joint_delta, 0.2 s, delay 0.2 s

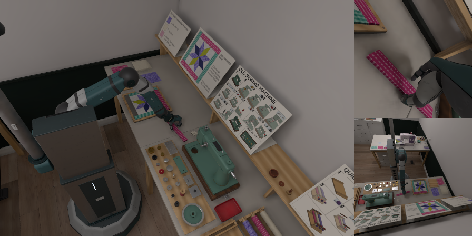R joints 91 60 97 -15 -16, 50 -599 20, -17 -3 -99, 19 -98 0, 27, tips 15 18 124, 15 77 125, 6 43 74. Torso joints 677. Base. Camera -810 -119 1247, 58 -32 -75, -42 -91 7

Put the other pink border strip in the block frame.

R499505500495501488t500509500i500492500m500500500 B500500500
